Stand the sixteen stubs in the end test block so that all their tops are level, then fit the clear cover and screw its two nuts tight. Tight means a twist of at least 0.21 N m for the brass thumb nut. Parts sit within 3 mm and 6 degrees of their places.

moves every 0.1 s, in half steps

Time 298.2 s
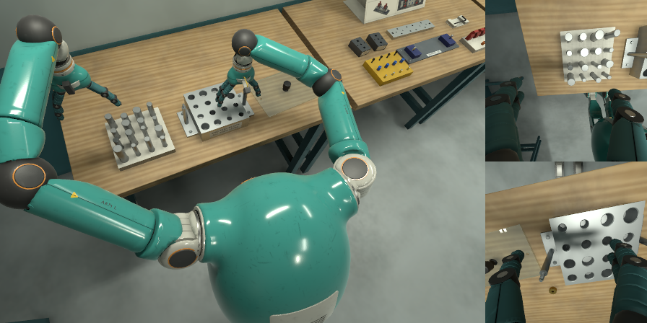C563 R515696411500600500405500470126t500425646i512574647m488574647e583666404 L409663369500600500595500530126t500575645i512426647m488426647e417619296

hold
R500492500 L501492498e505490498
R500474500502500501500e497486492 L501474496502500501500e514466493
R501452498504500501500e495470485 L501454496504500501500e523440490
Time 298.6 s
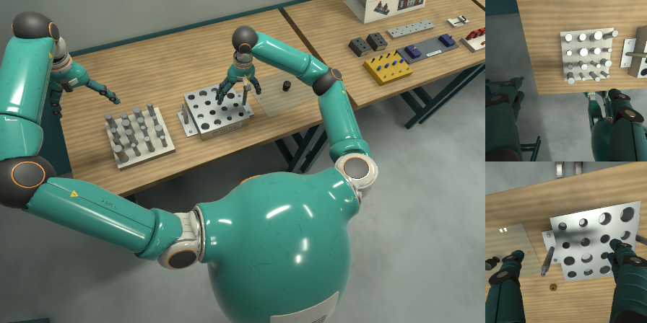C563 R514692411500600501405500470126t500425646i512574647m488574647e583665403 L409659368500600501596500530126t500575645i512426647m488426647e418616295

R501440496e495454481 L501442496e531426493
R501438498502500501500e494448476 L501438496502500501500e534426496
R500448500e497450475 L501448496e533434498
R500460500e498454473 L501458498e528444500
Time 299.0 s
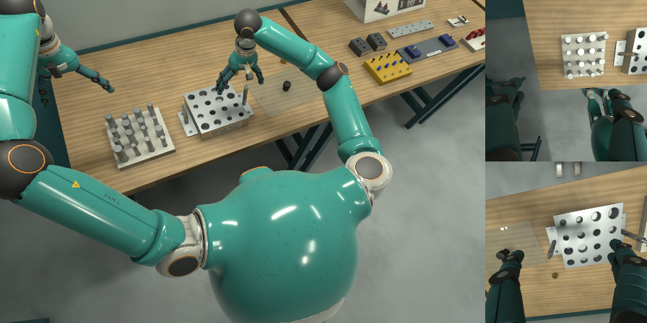C563 R515679410499600502404500470126t500425646i512574647m488574647e582653398 L409646367499600502595500530126t500575645i512426647m488426647e425600294

R500466500e497458469 L500464500e516462504
R500472500e495462464 L499472504e501486509
R499494502496500499500e493474458 L497492507496500499500e496506516
R499514504494500498500e491498475 L494512509e494518519
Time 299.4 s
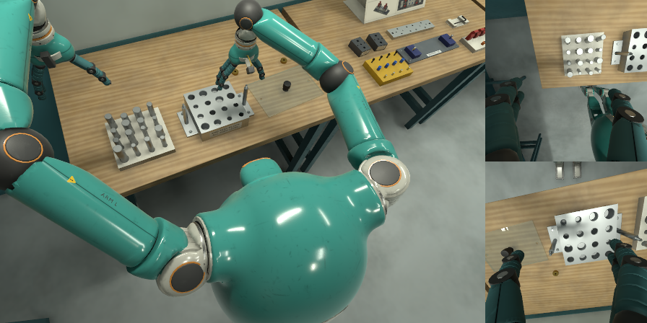C563 R515674410500600501404500470126t500425646i512574647m488574647e581645390 L409641368500600501596500530126t500575645i512426647m488426647e427596296

Re494510493 L495516507496500499500e494514510
R499512502
L502492501
hold
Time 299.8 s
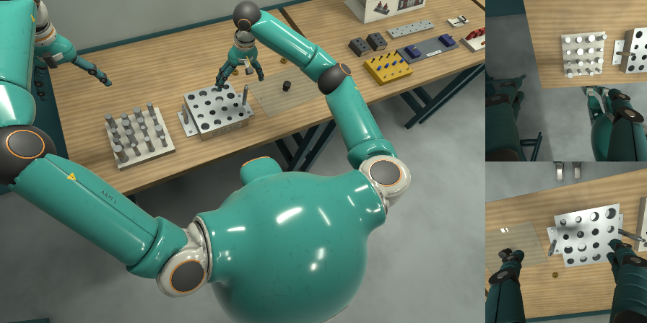C563 R514676411500600500405500470126t500425646i512574647m488574647e580647389 L409643369500600500596500530126t500575645i512426647m488426647e426598297

E501503
E504519
E509542
E513559
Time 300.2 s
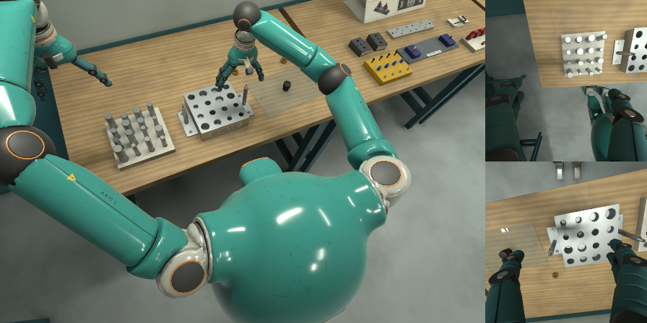C563 R514676411500600500404500470126t500425646i512574647m488574647e580647389 L409643369500600500596500530126t500575645i512426647m488426647e426598297

E512556
hold
hold
hold
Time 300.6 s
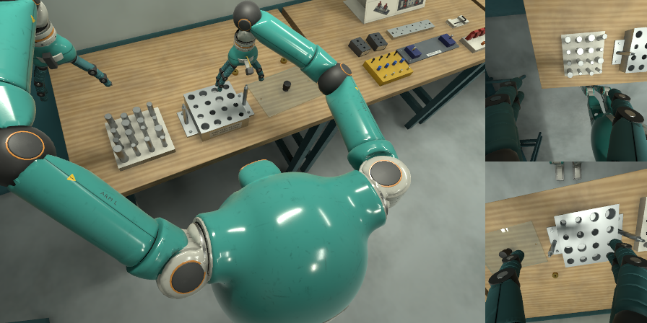C563 R514676411500600500404500470126t500425646i512574647m488574647e580647389 L409643369500600500596500530126t500575645i512426647m488426647e426598297

hold
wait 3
B502499501
B510495504
B522489509
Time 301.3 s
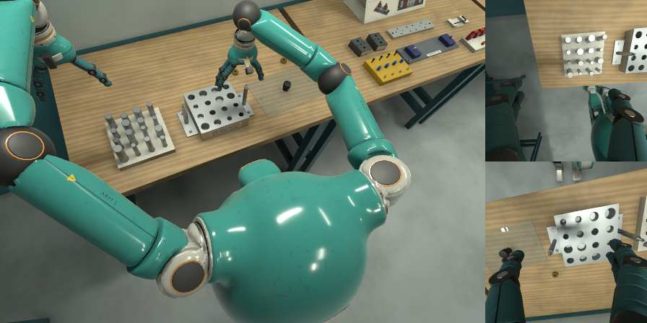C563 R514675411500600500405500470126t500425646i512574647m488574647e580647391 L408643369500600500595500530126t500575645i512426647m488426647e427598299

B535483514
B545478518
B551475520
B553475520
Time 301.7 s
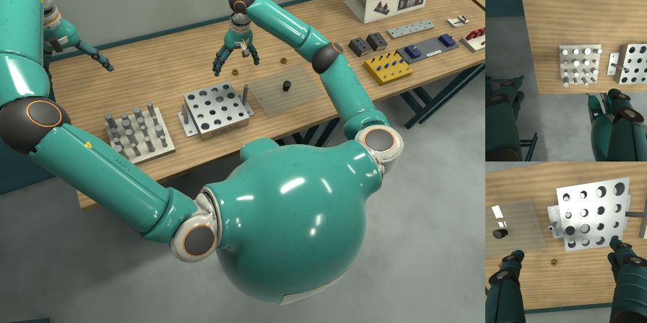C563 R511676431500600500406500465126t500425646i512574647m488574647e577647413 L407643383500600500594500535126t500575645i512426647m488426647e429598313

L499498497 B552476520
B546478518
B536482515
B525488510
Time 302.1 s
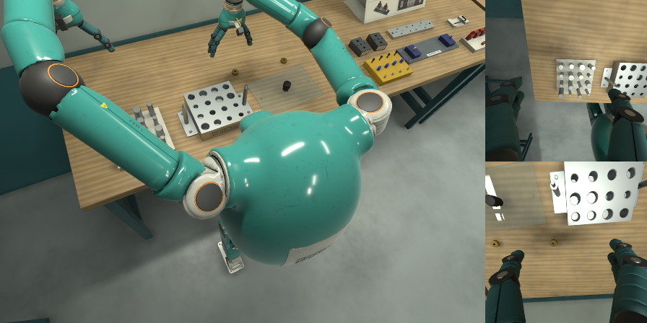C563 R506676452500600499408500460126t500425646i512574647m488574647e573647437 L405643399500600499592500540126t500575645i512426647m488426647e431598329

B512494505
hold
hold
hold
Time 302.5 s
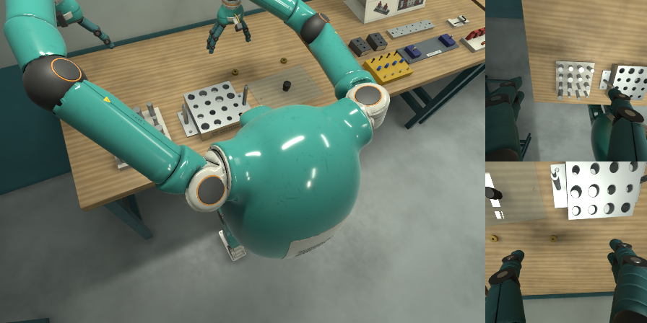C563 R505676454500600500409500459126t500425646i512574647m488574647e572647441 L405643400500600500591500541126t500575645i512426647m488426647e431598331

hold
hold
hold
hold
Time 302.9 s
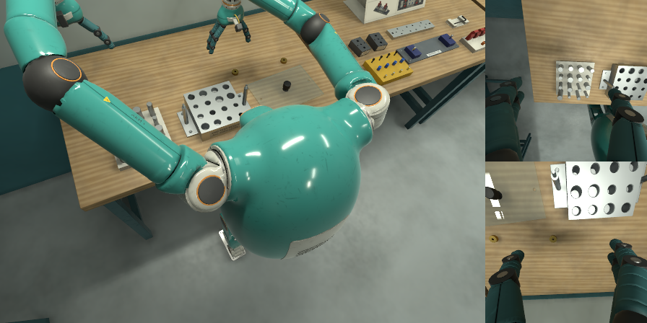C563 R505676454500600500409500459126t500425646i512574647m488574647e572647441 L405643400500600500591500541126t500575645i512426647m488426647e431598331

hold
hold
R523502498497500498500e522496506
R548504494493500496500e548490513
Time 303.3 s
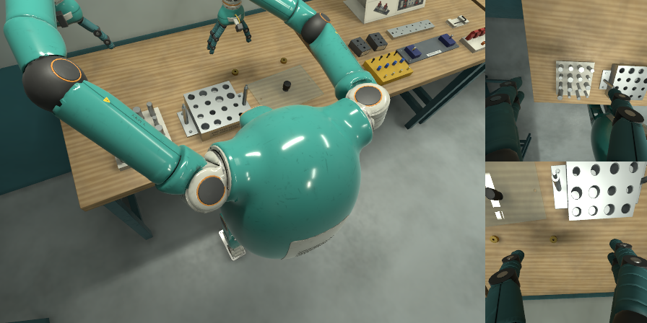C563 R507676454501600499409500459126t500425646i512574647m488574647e574646442 L405643400500600500591500541126t500575645i512426647m488426647e431598331

R572506493490500496500e574482517
R588508491487500494500e591472516
R597506492485502493500e597462510
R597506492485502493500e598458502
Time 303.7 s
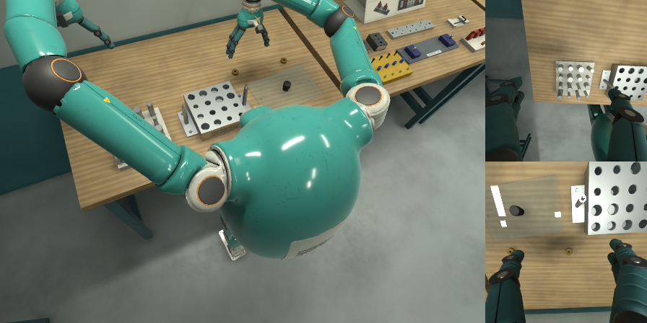C563 R525678452504599491409500460126t500425646i512574647m488574647e593641445 L405643400500600500591500541126t500575645i512426647m488426647e431598331

R598506490485500493500e596454493
R599510488484500492500e590458487
R600512491484500492500e585476484
R596508493485500493500
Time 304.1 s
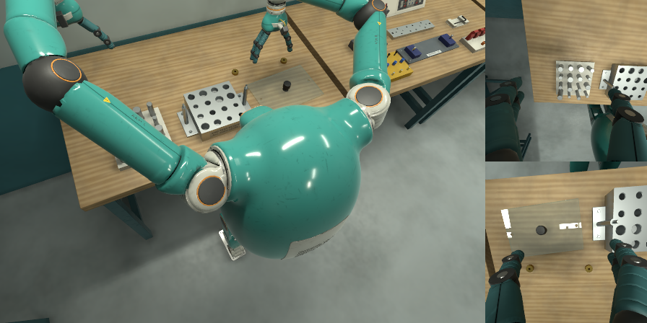C563 R547679449509598480408500460126t500425646i512574647m488574647e613633442 L405643400500600500591500541126t500575645i512426647m488426647e431598331

R589506494487502494500
R578506492487502494500
R563506494489500495500
R549506497493500496500
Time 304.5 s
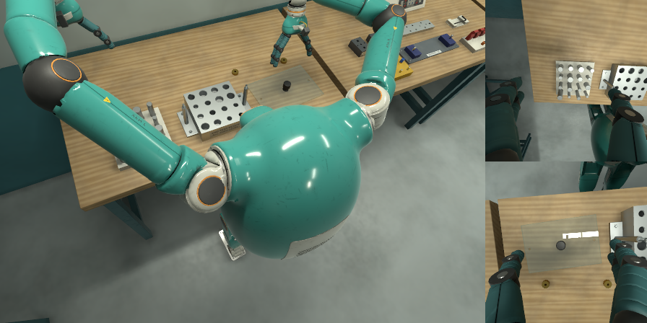C563 R564681447512595471408500460126t500425646i512574647m488574647e626633438 L405643400500600500591500541126t500575645i512426647m488426647e431598331

R533504497495500497500
R520502498
R510502499498500499500
hold
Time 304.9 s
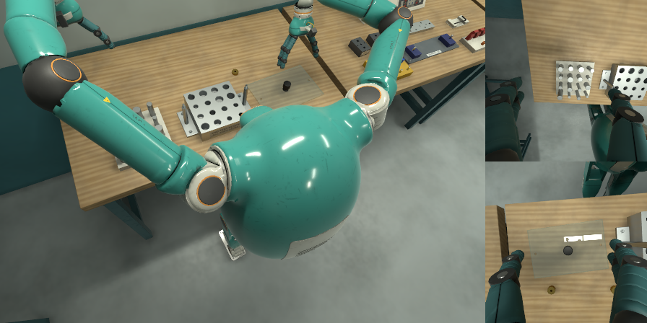C563 R569681446513594469408500461126t500425646i512574647m488574647e630633436 L405643400500600500591500541126t500575645i512426647m488426647e431598331

hold
hold
hold
L498498496500498500500
L494494491501496503500
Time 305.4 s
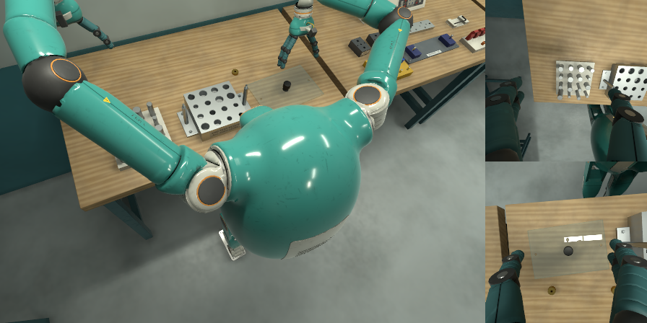C563 R569682446513594468408500461126t500425646i512574647m488574647e630633436 L405643400500600500591500541126t500575645i512426647m488426647e431598331

L488492485501494503500
L482490480501490503500
L477488472502488504500
L474486465504486505500
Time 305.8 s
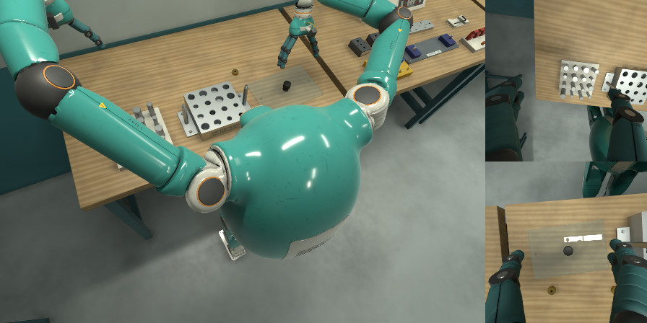C563 R569682446513594468408500461126t500425646i512574647m488574647e630633436 L400640395497600501588502548126t500575645i512426647m488426647e430597327

L471486459503484507500e495490462
L467486454501480506500e498492461
L465488450502478504500e492498455
L464490445505478503500e494500449
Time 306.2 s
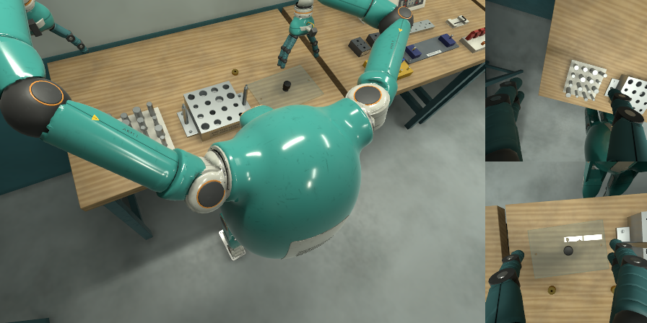C563 R569681446513594469408500461126t500425646i512574647m488574647e630633436 L393637384493600503579504561126t500575645i512426647m488426647e428596318

L464498440505476503500e490504447
L465504439503474502500e487514445
L465510439504472500500e489514446
L468520441506472499500e487520445
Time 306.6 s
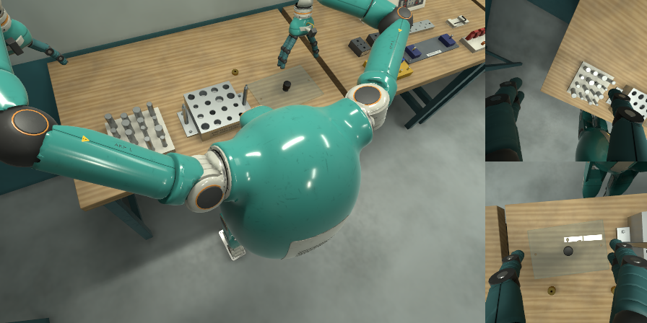C563 R569682446513594468408500461126t500425646i512574647m488574647e630634436 L385639371491599506565501576126t500575645i512426647m488426647e426598306

L474526444507474497500e483530445
L479538447506474494500e480538448
L483550455504476493500e479544454
L489558468504478490500e478552460
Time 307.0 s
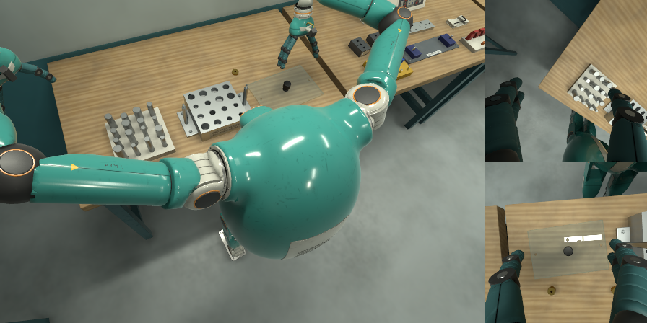C563 R569682446513594468408500461126t500425646i512574647m488574647e630634436 L380648360494599509549495587126t500575645i512426647m488426647e421606294

L496562479505480489500e478556470
L505570491505482489500
L516576508503486488500e475564487
L526578526503490488500e473564498
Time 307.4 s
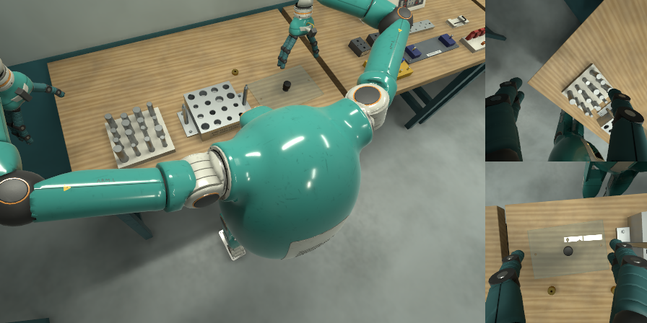C563 R569682446513594468408500461126t500425646i512574647m488574647e630634436 L383664360502599511537489592126t500575645i512426647m488426647e416620289

L537574539503494488500e472568511
L550570557503498488500e472568523
Re500500500 L561570566502500489500e475566536
L572558577502504492500e478562547
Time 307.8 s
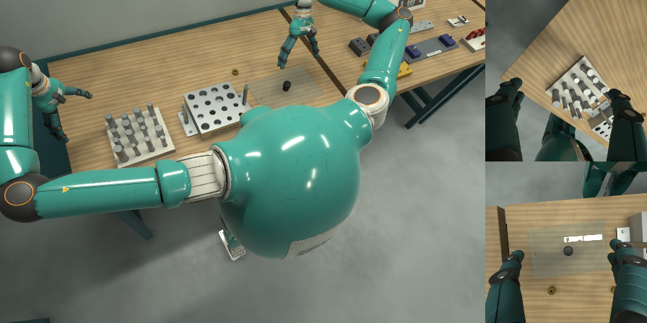C563 R569682446514594469408500461126t500425646i512574647m488574647e630633436 L395679373510599513535484592126t500575645i512426647m488426647e410635294

L582548584501508494500e480554558
L592538587502512497500e485546570
L598530589503514499500e489538575
L605518586505516503500e495526581
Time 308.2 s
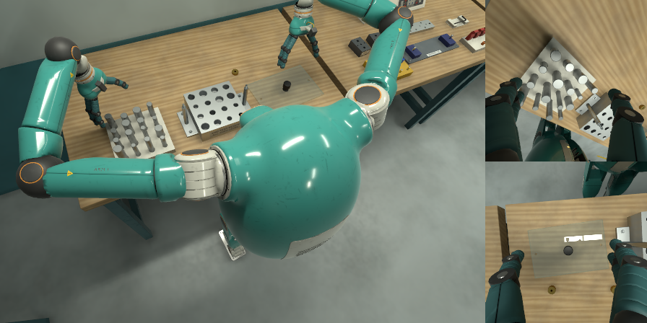C563 R569681446513594469408500461126t500425646i512574647m488574647e630633436 L415687392513598513543483588126t500575645i512426647m488426647e407645309

L609516582504520505500e499520586
L611502575506520509500e505508588
R500500500 L613500568506522513500e510500591
L611494559509522515500e515490587
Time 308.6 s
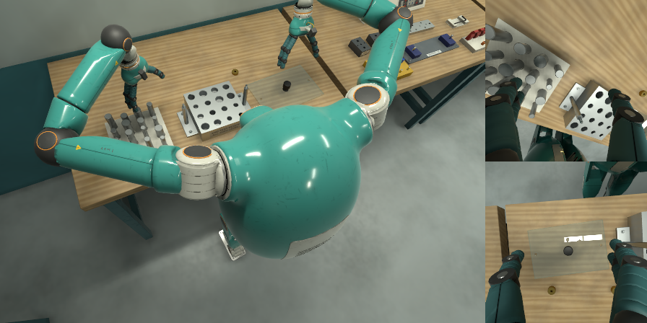C563 R569681446514594469408500461126t500425646i512574647m488574647e630633436 L437688406508599514557484581126t500575645i512426647m488426647e408647329

L608490550511522516500e519482584
L604488541511522516500e523476580
L599490533510522518500e528472576
L593486524512522519500e531466571
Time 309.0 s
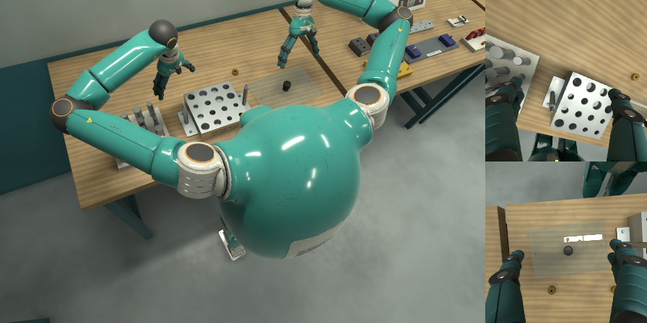C563 R569681446513594469408500461126t500425646i512574647m488574647e630633436 L463685416496597523573487567126t500575645i512426647m488426647e413642347

L588488517513522517500e531464564
L580490512511520516500e533464558
L570490508511518516500e535462550
L562492503511518516500e535462543
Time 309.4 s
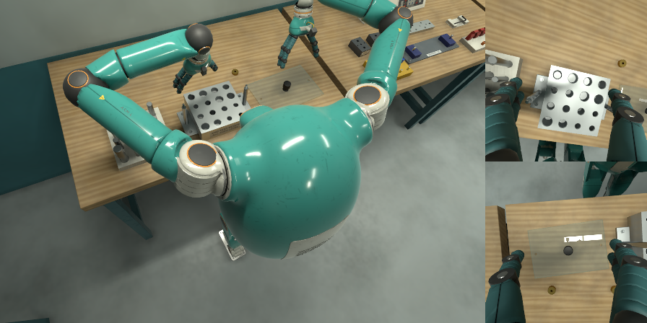C563 R569681446513594469408500461126t500425646i512574647m488574647e630633436 L479683418488594533583492555126t500575645i512426647m488426647e421634360

L555494499510516514500e532466539
L549494497510514514500e531468533
L540496496509512512500e530470528
L533494497508512510500e527470521
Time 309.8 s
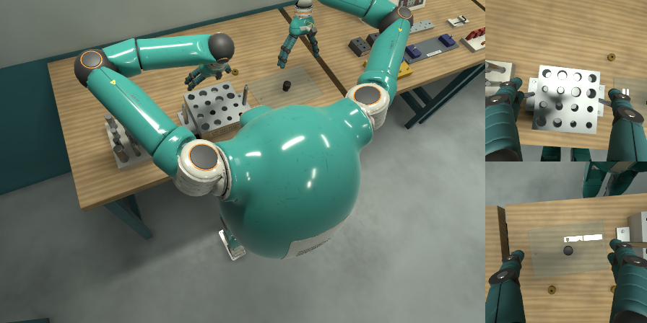C563 R569681446513594469408500461126t500425646i512574647m488574647e630633436 L489681418482589541589497545126t500575645i512426647m488426647e428627368

L526500495506510509500e522478518
L521498496505508508500e519482514
L515496498504506505500e515484509
L511500497502504504500e510490506
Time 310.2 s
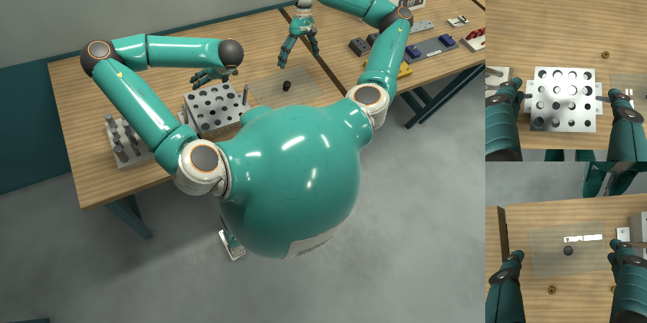C563 R569682446513594468408500461126t500425646i512574647m488574647e630633436 L493681417480587545592500540126t500575645i512426647m488426647e433622371

Le505496503
hold
L500502500
hold
hold
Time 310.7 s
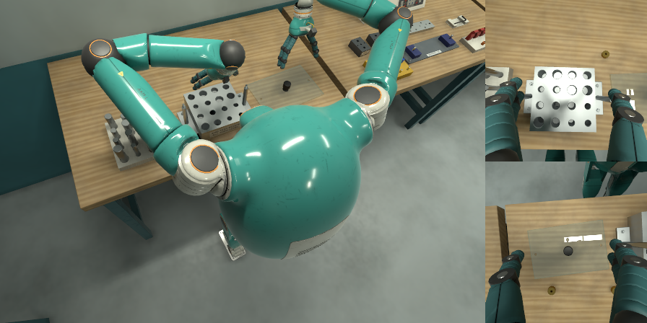C563 R569682446513594468408500461126t500425646i512574647m488574647e630633436 L493681417480587546592500540126t500575645i512426647m488426647e434622371

L477500488500508500500
L450500474500516500500
L423500462499524497500
L406498454498530499500
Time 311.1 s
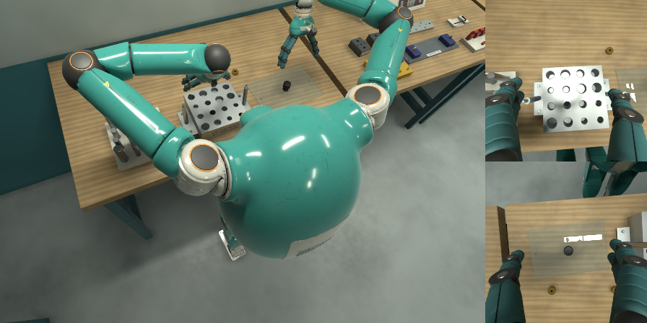C563 R569682446513594468408500461126t500425646i512574647m488574647e630633436 L484681412485587547596500529126t500575645i512426647m488426647e423623358

L403496452498534499500
L404498450498534499500e450494330
L404498450499532502500
L401500451499532502500
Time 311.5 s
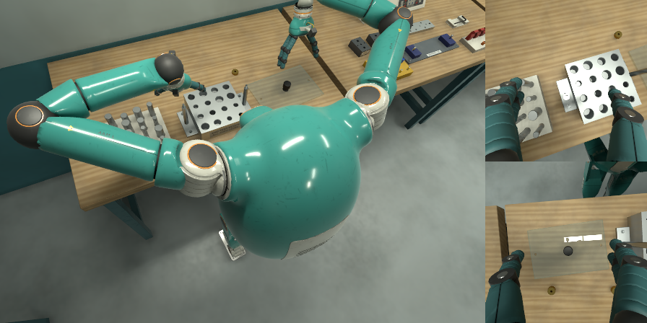C563 R569682446513594468408500461126t500425646i512574647m488574647e630634436 L465681403496587549600500508126t500575645i512426647m488426647e410623322

L400500452498534499500
L399502454498534499500
L407500457499532502500
L415498459499528502500
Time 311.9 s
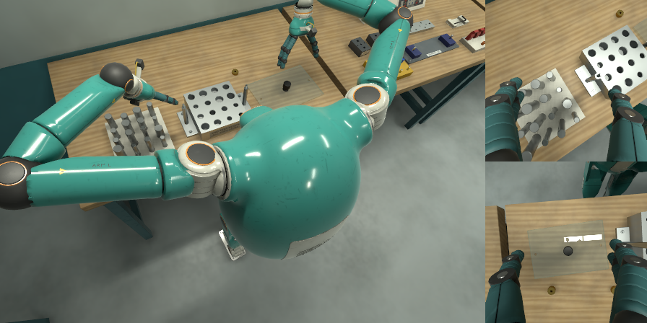C563 R569681446513594469408500461126t500425646i512574647m488574647e630633436 L444681393509588547599499483126t500575645i512426647m488426647e414620294

L429496466499524502500
L444496473499520502500
L463498480499514502500
L477500488499508502500
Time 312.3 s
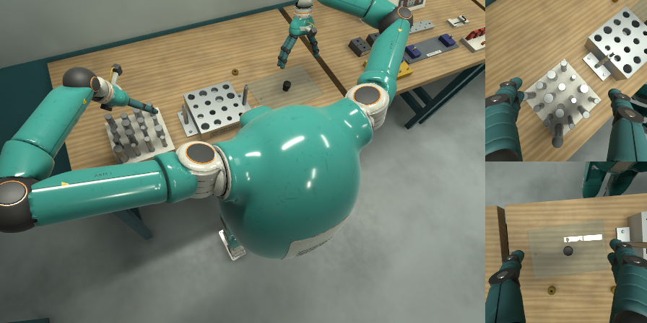C563 R569682446513594468408500461126t500425646i512574647m488574647e630633436 L429680386516588545594500467126t500575645i512426647m488426647e417619285

L489500495
L497500498
hold
hold
hold
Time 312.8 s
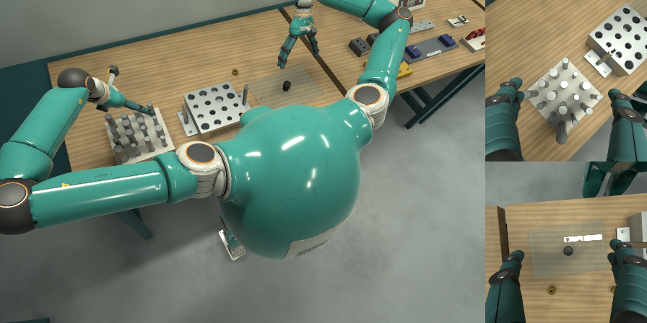C563 R569682446513594469408500461126t500425646i512574647m488574647e630633436 L428680385516588544594500465126t500575645i512426647m488426647e417619285

L498498492494500501500t500492500i500509500m500509500
L494498480492500502500t500488500i500512500m500512500
L488500467488500504500t500489500i500511500m500511500
L483504455482500506500t500491499i500511499m500511499
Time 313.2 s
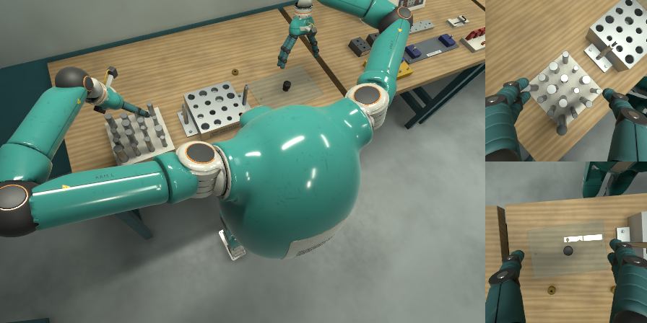C563 R569682446513594469408500461126t500425646i512574647m488574647e630633436 L426680381515591539594500465110t500565646i512437647m488437647e418618283

L479508450479500508500t500493500i500511500m500511500
L479512447479500508500t500494500i500511500m500511500
L480516448477500507500t500494500i500512500m500512500
L482524449476500509500t500493500i500512500m500512500
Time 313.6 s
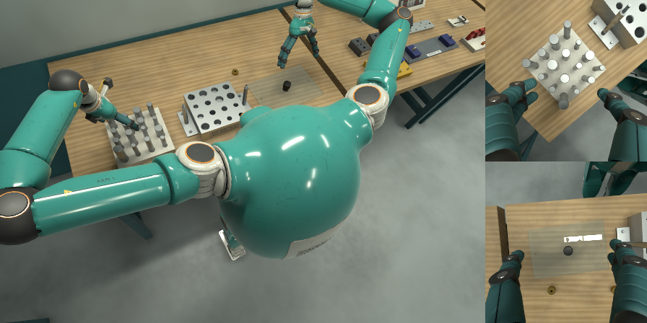C563 R569681446513594469408500461126t500425646i512574647m488574647e630633436 L422683369509597524594500465090t500557646i512450647m488450647e420617280

L482532453478500510500t500493500i500512500m500512500
L485538460479500508500t500492500i500512500m500512500
L488544469477500507500t500491500i500512500m500512500
L491548480480500506500t500491500i500512500m500512500
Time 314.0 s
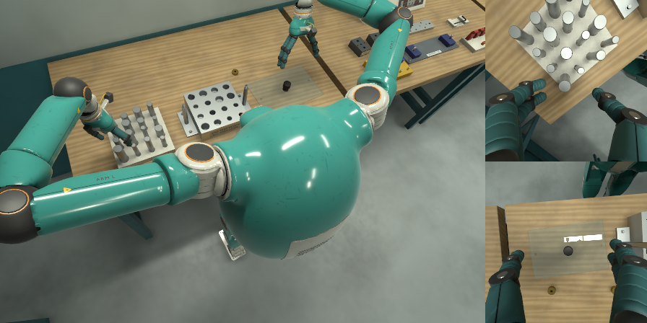C563 R569681446513594469408500461126t500425646i512574647m488574647e630633436 L418691360503600508594500465067t500548646i512464647m488464647e419618282

L496546491485500505500t500491500i500512500m500512500
L500542496491500504500t500491500i500505500m500505500
L503536499t500488500i500505500m500505500
L502528501499500502500t500488500i500503500m500503500
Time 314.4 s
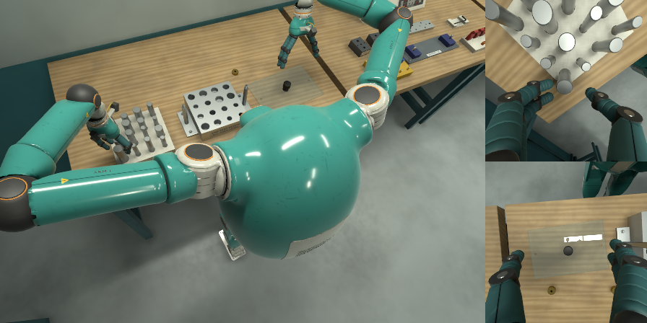C563 R569682446513594469408500461126t500425646i512574647m488574647e630633436 L418699358501600500594500465048t500539646i512473647m488473647e416620286

L502518501t500488500
L502512501t500495499i500507499m500507499
Lt500497500i500501500m500501500
L500502500t500498500
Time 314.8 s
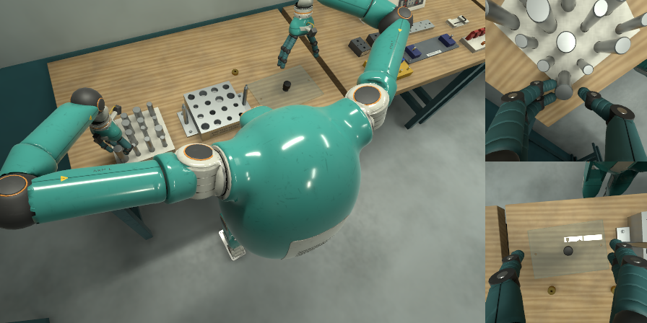C563 R569681446513594469408500461126t500425646i512574647m488574647e630633436 L418703358500600500594500465032t500527645i512478646m488478646e416621287

hold
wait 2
L499506502t500495500i500505500m500505500
L499512502
L499512502t500495500i500505500m500505500
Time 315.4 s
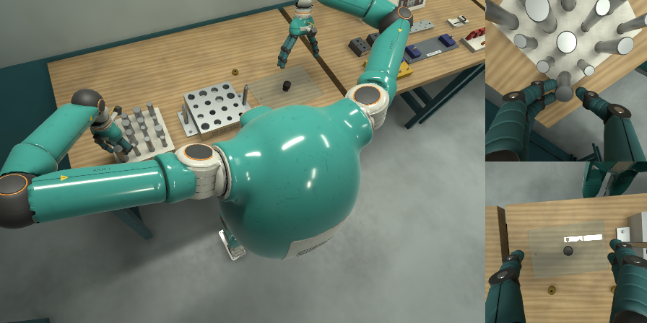C563 R569682446513594469408500461126t500425646i512574647m488574647e630633436 L418704359500600500594500465025t500522646i512479647m488479647e415621288

L500506500t500495500i500505500m500505500
Lt500495500i500502500m500501500
Lt500496499i500503499m500503499
Lt500490496i500508497m500509497
Lt500484493i500514495m500514495
L500496500t500483492i500515494m500515494
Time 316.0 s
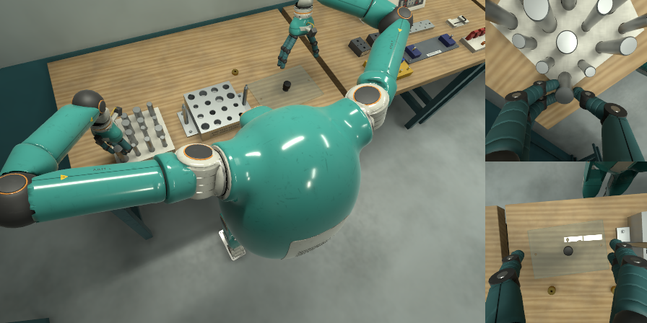C563 R569682446513594468408500461126t500425646i512574647m488574647e630633436 L418705359500600500594500465019t500518646i512481647m488481647e415621288

L500474500t500482492i500516494m500516494
L498444499
L500414500i500515495
L505396503i500514495
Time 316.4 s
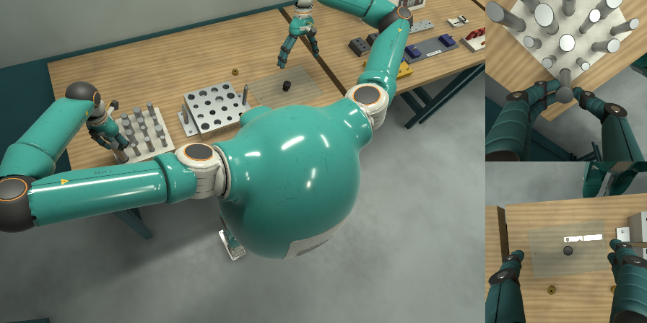C563 R569681446513594469408500461126t500425646i512574647m488574647e630633436 L418695358500600500594500465017t500518645i512484646m488482647e417619285

L521394515
L538406530i500511496
L556426546
L569444559498500499500e473504578
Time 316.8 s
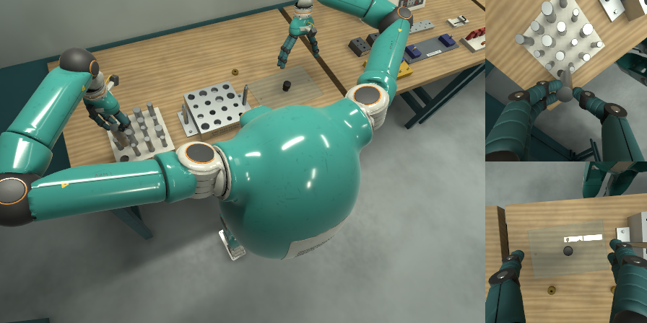C563 R569681446513594469408500461126t500425646i512574647m488574647e630633436 L425675364500600500594500465017t500518645i512486646m488481647e415619290

L581462567
L587470568
L590482567i500508497m500518493
L588486566
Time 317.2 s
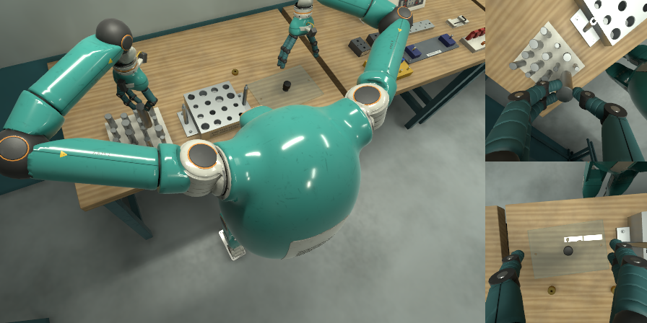C563 R569681446514594469408500461126t500425646i512574647m488574647e630633436 L444668379500600500594500465017t500517645i512486646m488481647e411619312

L587494565
L584500566
L585504564e524496606
L587506565e532494604
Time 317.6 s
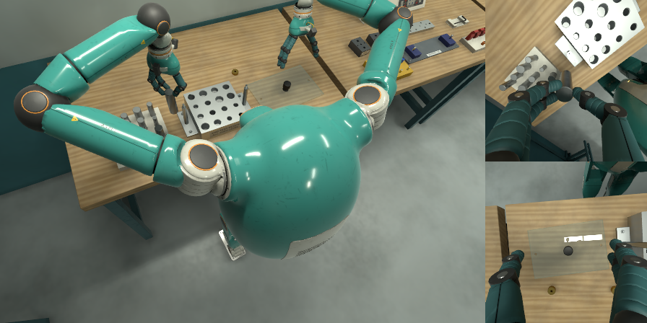C563 R569682446514594469408500461126t500425646i512574647m488574647e630633436 L463669393500600499594500465017t500517645i512486646m488481647e414619337

L587510565e539498604
L586516567e547504602
L584514570e554504595
L582516569e560506589
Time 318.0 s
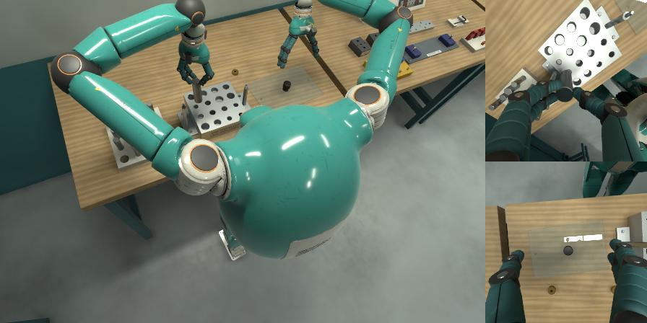C563 R569681447513594469408500461126t500425646i512574647m488574647e630633436 L482671408500600499594500465017t500517645i512486646m488481647e425619360

L582526565e563512584
L582528565e566512576
L577532562e567514567
L570536555
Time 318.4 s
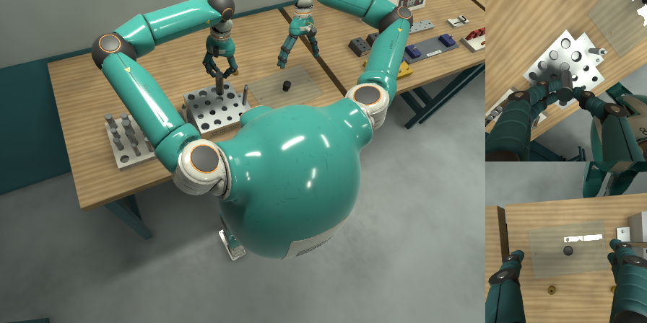C563 R569682446514594468408500461126t500425646i512574647m488574647e630633436 L500678421500600499594500465017t500517645i512486646m488481647e440622377

L555538544
L539540531
L518534516
L504524505
